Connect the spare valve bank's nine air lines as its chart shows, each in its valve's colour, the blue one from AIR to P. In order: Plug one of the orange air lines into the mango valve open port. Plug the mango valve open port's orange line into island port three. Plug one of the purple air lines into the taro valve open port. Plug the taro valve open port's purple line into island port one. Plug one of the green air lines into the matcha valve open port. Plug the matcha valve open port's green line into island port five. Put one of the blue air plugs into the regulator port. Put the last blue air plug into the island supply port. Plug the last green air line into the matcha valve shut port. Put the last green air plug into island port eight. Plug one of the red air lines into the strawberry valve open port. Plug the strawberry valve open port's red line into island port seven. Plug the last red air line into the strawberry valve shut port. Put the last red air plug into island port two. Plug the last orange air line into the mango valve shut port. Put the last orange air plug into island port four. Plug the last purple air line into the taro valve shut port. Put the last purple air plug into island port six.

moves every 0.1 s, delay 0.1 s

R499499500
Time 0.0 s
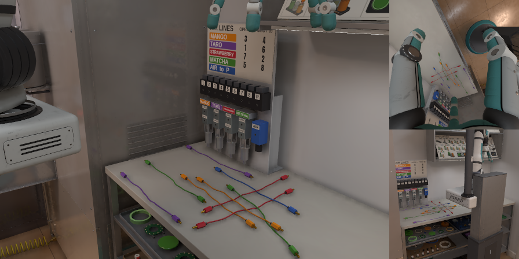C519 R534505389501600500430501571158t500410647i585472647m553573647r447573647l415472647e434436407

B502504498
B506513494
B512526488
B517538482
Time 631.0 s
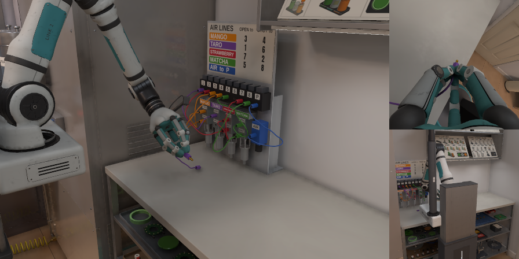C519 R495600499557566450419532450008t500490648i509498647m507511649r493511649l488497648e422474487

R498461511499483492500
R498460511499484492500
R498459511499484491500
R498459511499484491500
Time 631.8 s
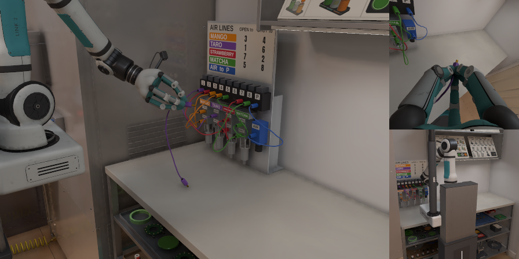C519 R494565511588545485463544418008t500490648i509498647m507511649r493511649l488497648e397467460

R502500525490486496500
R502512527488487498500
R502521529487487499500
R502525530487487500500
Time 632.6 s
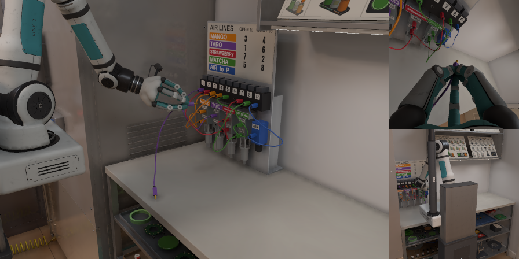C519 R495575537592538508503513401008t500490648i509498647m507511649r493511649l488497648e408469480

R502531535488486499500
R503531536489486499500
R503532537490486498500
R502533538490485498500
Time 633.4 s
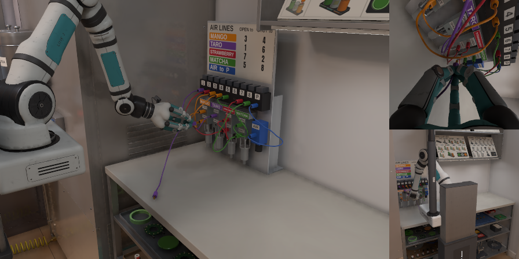C519 R498604571587538532542478412008t500490648i509498647m507511649r493511649l488497648e424488513

R524515533500495497500
R528506525503500497500
R525500518504501498500
R518498512504501498500
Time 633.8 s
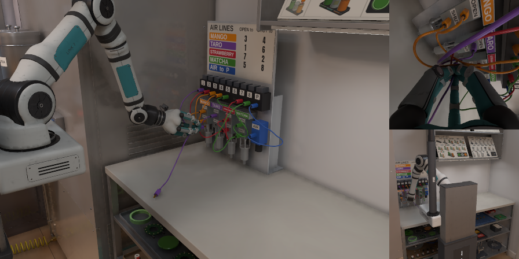C519 R507612587586534537547474415008t500490647i510498647m507511649r493511649l488497648e431500522

R509497506
R503498501
hold
hold
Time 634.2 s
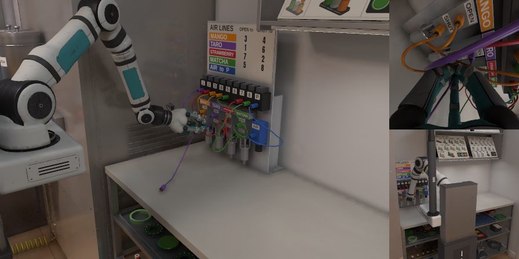C519 R512612590587531538546476414008t500490647i510498647m507511649r493511649l488497648e433503524

R502499501
R503500503
R503500504500501500500
R503500503
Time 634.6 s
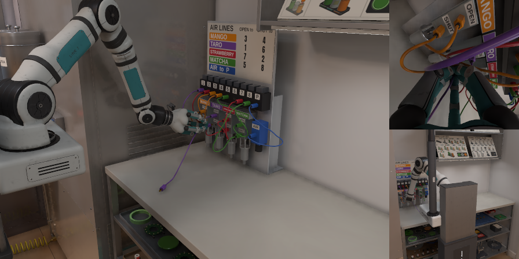C519 R513612591587531538545476414008t500490647i510498647m507511649r493511649l488497648e433504524

R503499504501501500500
R503499504
R503500502500501500500
R504501499
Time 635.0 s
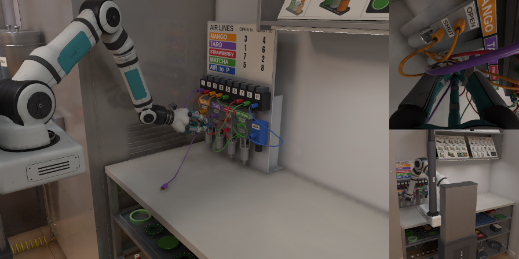C519 R514613594588531536544477413008t500490647i510498647m507511649r493511649l488497648e434505525

R504501498
R504500498
R504500498
R504500498
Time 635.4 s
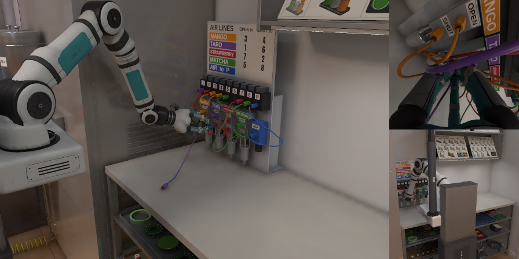C519 R516613593588531536544477413008t500490647i510498647m507511649r493511649l488497648e434506525

R503500500
R503499501
R503498502t500503499
R503498502t500505498
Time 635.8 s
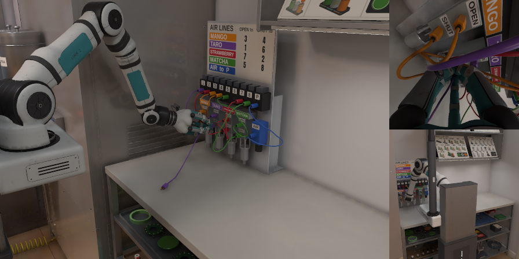C519 R517613594588531536544477413008t500490648i509498647m507511649r493511649l488497648e435507525

R503498501t500506497
Rt500508495
Rt500510494
Rt500511493
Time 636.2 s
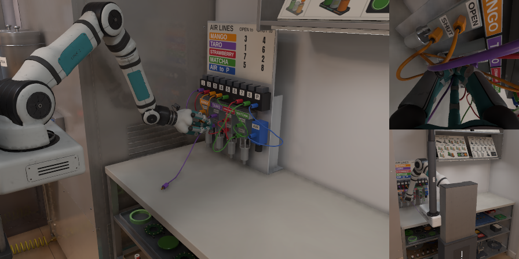C519 R517613594588531536544477413008t500490647i509498647m507511649r493511649l488497648e435507525

hold
R504498502
R507498504500500501500
R508498505
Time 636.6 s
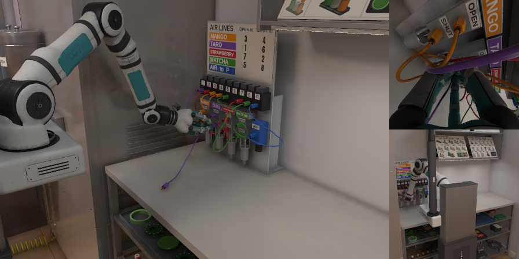C519 R518613595588532536544477413008t500491647i509499647m507511649r493512649l488497648e435507525

R509497505500501501500
R510497506
R511497507499501500500
R509499505t500501501
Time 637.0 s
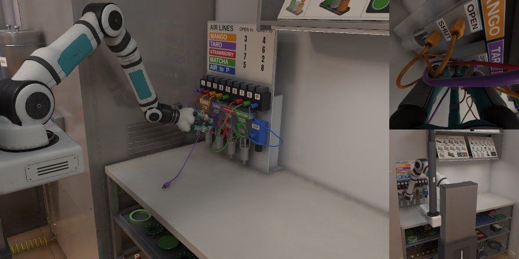C519 R519613596588534534543477413008t500491646i509499647m507512649r493512649l488498648e436508526

hold
hold
Rt500504498
R508499504t500506496
R505499502t500508495
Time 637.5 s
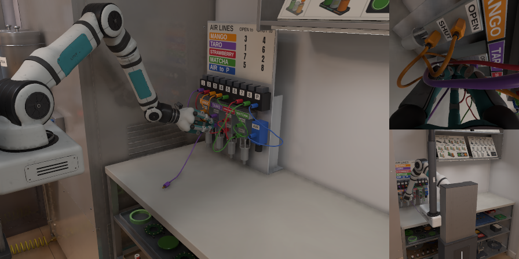C519 R519613596588534533542476413009t500490648i509499647m507511649r493512649l488497648e436508526

R501499499
R498499497
R497499495
R497498495
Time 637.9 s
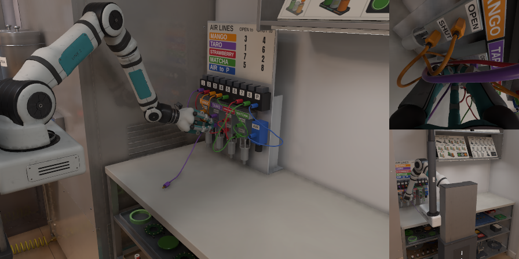C519 R519613596588534534543476413009t500490647i509498647m507511649r493512649l489497648e435507526

R497498496t500503498
Rt500505498
Rt500507496
Rt500491499i508498501m505507501r495507501l492498501
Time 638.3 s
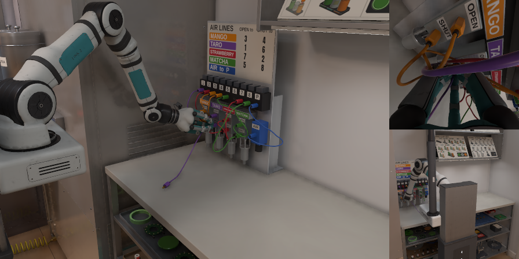C519 R519613595588533534543476413008t500490648i509498647m507511649r494511649l489496648e435507525

Rt500489499
Rt500489498i508498501m505507500r495507500l492497500
Rt500486499i508498500m505507500r495507500l492497500
Rt500483501i508498500m505507500r494506500l492497500
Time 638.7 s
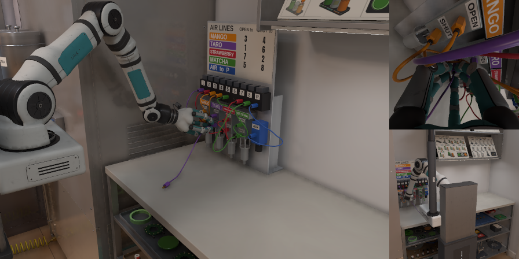C519 R518613595588534534543476413028t500478645i516495647m513518649r488518649l481494648e435507525

Ri508498500m505506499r494506499l492497499
Ri508498499m505506499r494506499l492498499
Ri508498499m505506499r495507499l492498499
Ri510498500m505506499r495507499l491497499
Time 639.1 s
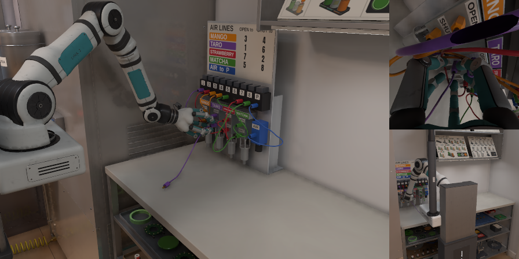C519 R518613595588534534543476413046t500467646i521492645m518524648r483524648l473491647e435507525

Ri512498502
Ri512498502
hold
hold
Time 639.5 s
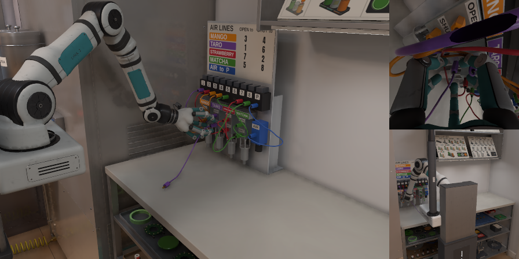C519 R518613595588534534543476413055t500466646i529489645m522529647r479529647l465489646e435507525

hold
R494496497
R487494494
R484493493
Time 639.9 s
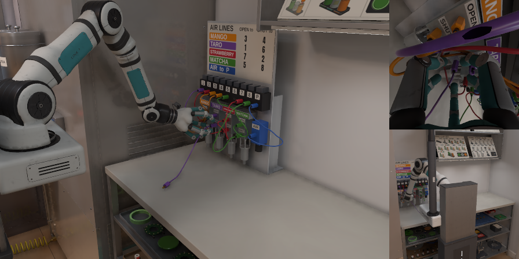C519 R515612594588534534543476413056t500466646i532489646m522529647r479529647l465488646e434505525

R483493492
R477495485t500498500
R471498478
R468499475
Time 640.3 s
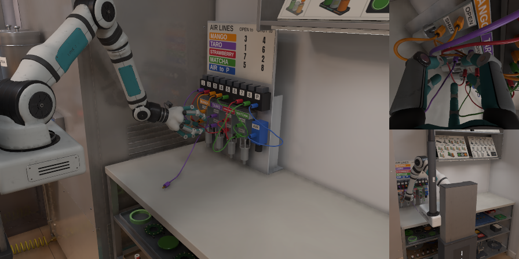C519 R507611589588534534543476413057t500464647i534489646m522529647r479530647l465488646e430501524

R467499475
R467499475
R468499476
R473500480
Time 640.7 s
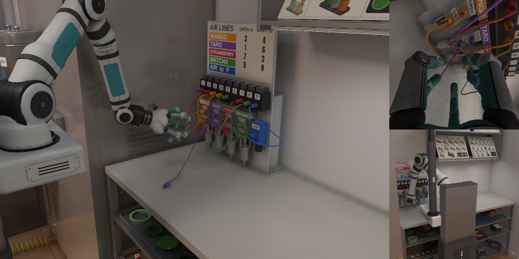C519 R493611579588534534543476413057t500463647i535489646m522529647r479530647l465488646e424496522

R480500484
R490499491
R497499496
hold
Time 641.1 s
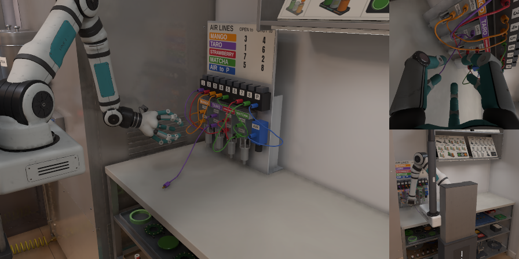C519 R486611574588534534543476413057t500463647i535489646m522529647r479530647l465488646e419493521

hold
R492497491501504504500t500494498i532489504m503505498r496504498l468490504
R484494480502509509500t500498494i578475483m501502494r499502494l422475483
R474491469503516514500t500503490i571477480m499498490r501498490
R468490462504521518500t500508488m496494488r504494488
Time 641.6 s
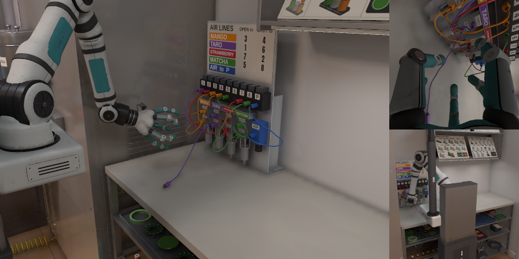C519 R481609568587541526536481409061t500461642i588472646m523531643r478531643l413472646e416490518

R468491461507523519500t500510492m495493492r505493492
R473494463509524519500t500509497m494492496r506492496
R482498470509525518500m494492499r506492499
R490502477510526517500t500503500m496496500r504495500
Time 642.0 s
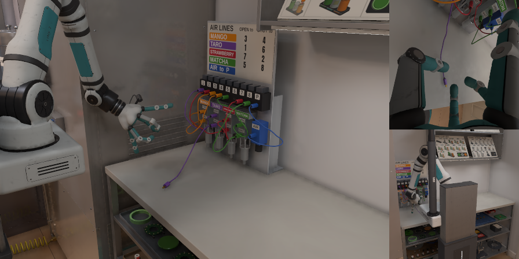C519 R468607551578563504506499400039t500473633i610465632m516522633r484522633l388464630e408479504

R497506482511527515500t500503499m498497499r502497499
R501508484511528514500t500499500m499499499
R503509486511528514500t500503500m499499500
R505509488511527513500
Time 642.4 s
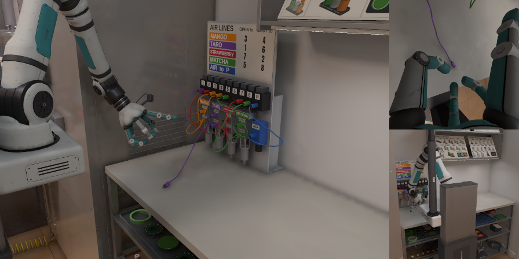C519 R466611543557581486460513409031t500475633i610464632m513518632r487518632l387464629e411476498

R507510490511527511500i504499496
R509511491511528511500
R510512491511528510500
R510512491511528510500i502499497
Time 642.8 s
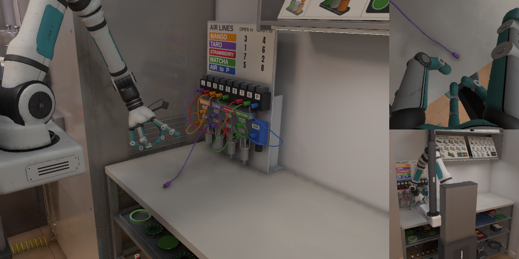C519 R469616540538591481428516433029t500478633i610465632m513518633r487518632l387464629e416477498

R510513491511529509500
R510513491511529508500
R510513491510529507500i502499498
R510513491510529507500i502499498
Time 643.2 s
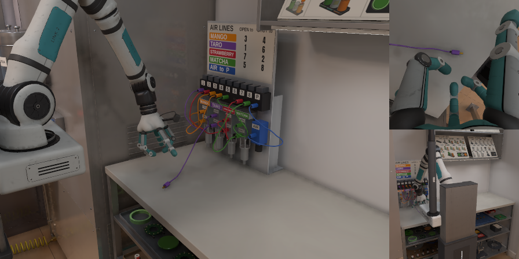C519 R473622536518597485405513473029t500478633i608465633m513518633r487518632l387464629e424479498

R510513490510529506500
R510513490509529505500
R509512491508527504500i504499496
R508511493506523503500
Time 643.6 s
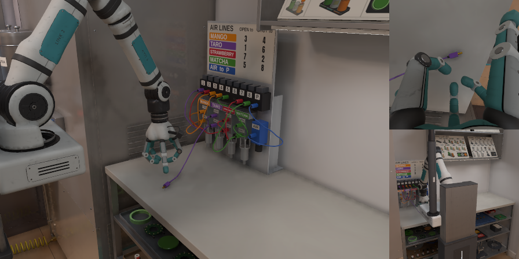C519 R477628533504600494402505518029t500478633i608465633m513518633r487518632l387464629e433482497

R506509494505518502500
R504506495503513501500
R502503496502507501500
hold
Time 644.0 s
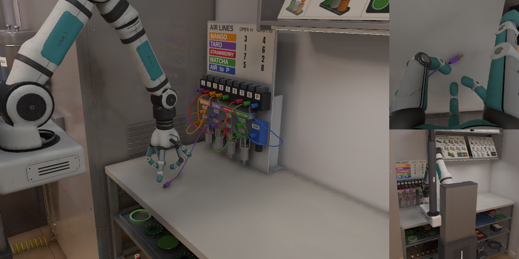C519 R479632531500600499409500542029t500478633i608465633m513518633r487518632l387464629e438484496

hold
hold
R500514498500501500500
R500529498
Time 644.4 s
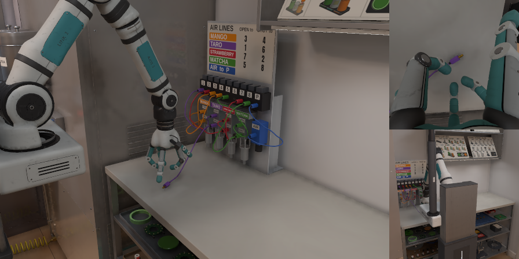C519 R480633531500600500410500543029t500478633i608465633m513518633r487518632l387464629e438484495

R500535499500501500500
R500532499500502500500
R499522498
R499512498
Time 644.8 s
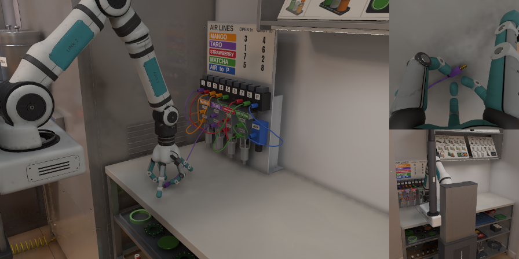C519 R480648531499600499411499545029t500478633i608465633m513518633r487518632l387464629e446492502

R500504499
hold
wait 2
Rt500504500i505498496m498497500r502498500
Rt500505500m497496500r503496500
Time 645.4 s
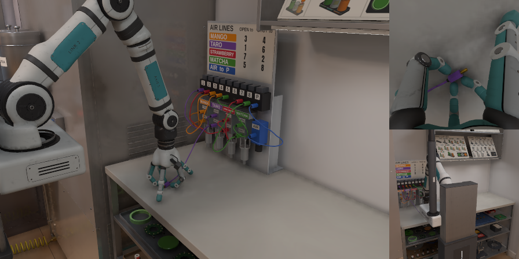C519 R480650531499600500411500545029t500478633i608465633m513518633r487518632l387464629e447495503

Rt500505500m497495500
Rt500505500m497495500r503496500
Rt500505500m497495500r503496500
Rt500505500m497495500r503496500
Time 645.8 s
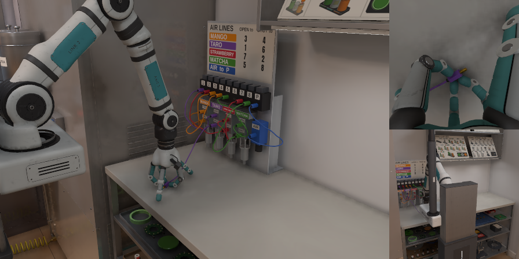C519 R480650531499600500411500545016t500484633i612463629m509513633r490514633l387464629e447495503

Rt500504497m498497497r502498498
Ri498501502m498497496r501498497l502500502
R500499498i496501503l503501502
R500494499i496502504
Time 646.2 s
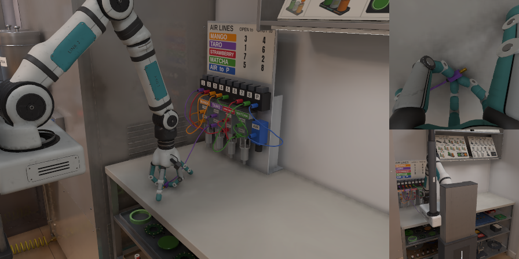C519 R480650531499600500411500545014t500486633i612464630m508512633r492513632l388464630e447495503

R500490502500504499500i497501503r500498499l502501502
R502488509500510499500t500504497i497501502m499496498r501497499l503501502
R504487513500515500500
R504487515500516500500t500505496i498501502m498495497r501496497l504501503
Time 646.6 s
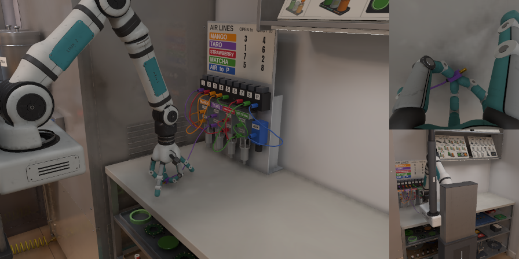C519 R480646534500600500416500554013t500486632i607465634m508512632r492513632l392465633e445493503

R502490511500512500500
R501495504501506500500t500506496i497501502m498494496r502495496l502501502
Ri499500500l502501502
hold
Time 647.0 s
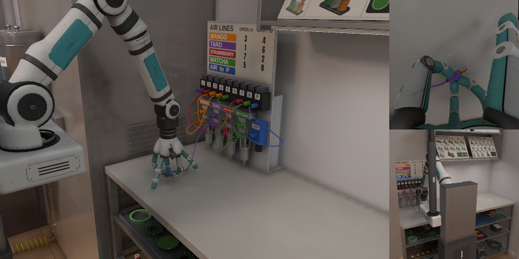C519 R481643538500600500425500566013t500486632i605466636m508512633r492513632l395466636e443492503

R500499499t500507495i498500501m497493495r503493496l502500501
Ri487504508l510503506
Ri485505509l511504507
Ri482506509l518506509
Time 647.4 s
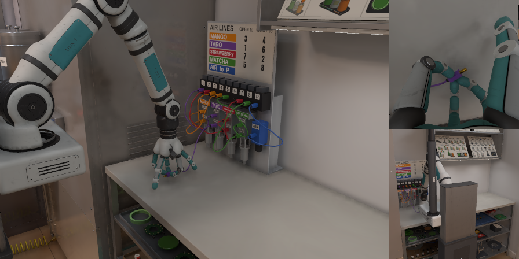C519 R481643538500600500425500566012t500486632i598468640m508512632r492512632l401468640e444492503

Ri482506508l518506508
Ri481506507l519506507
Ri481506505l519506505
Ri482506504l519506504
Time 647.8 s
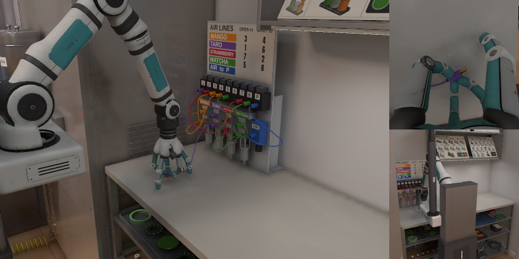C519 R481643538500600500425500566012t500486632i576475650m508512633r492512632l423475649e444492503

Rt500507496i486505502l520506503
Ri489504500r502494495l520506501
Ri492503499l519506500
Ri493502499l519506499
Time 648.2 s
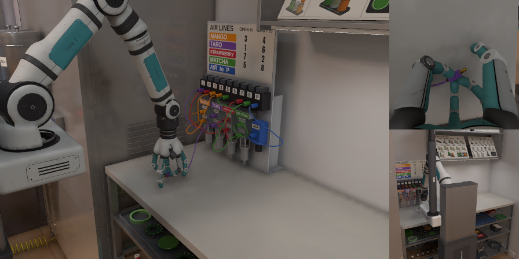C519 R481643538500600500425500566012t500488632i558481652m507512633r492513633l447483653e444492503

hold
hold
Ri494502498r495506499l513504496
Rl512504499
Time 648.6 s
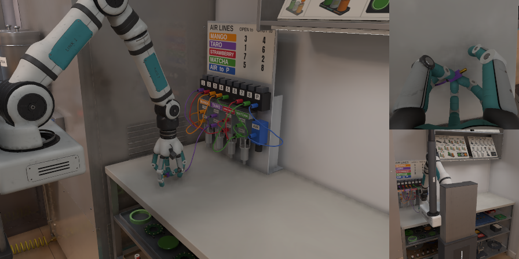C519 R481643538500600500425500566012t500489631i553483651m507512633r492513633l462488652e444492503

Ri495502498r490512508l511504499
Rt500503498i495502497r494507506l509503500
Ri495502497r498502504l512504498
Rm495493494r500500504l512504497
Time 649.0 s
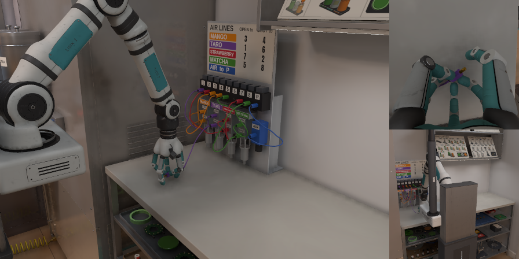C519 R481643538500600500425500566019t500490630i545485648m509512633r483523638l476492650e444492503

Rl510503497
hold
hold
Rr505493501l505502498
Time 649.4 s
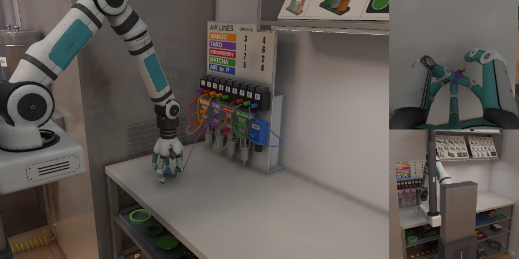C519 R481643538500600500425500566019t500490630i543486646m508512633r483523641l486495648e444492503

Rl507503496
Rr505493501l510504495
Rr505493500l511504494
Rr505493500l512504493
